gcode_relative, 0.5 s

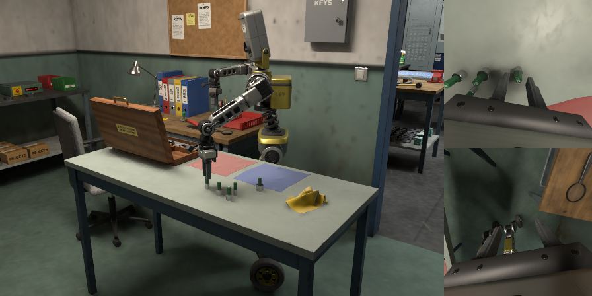R 359 -298 172, 1 1 -100, -9 -100 -1, 68. L 229 647 65, 0 1 -100, 49 -87 0, 34. Base. Camera -86 2175 680, 15 -94 -30, -99 -16 -1

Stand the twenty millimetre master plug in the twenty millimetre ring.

T2 G91 G1 X-0.7 Y0.6 Z-15.1
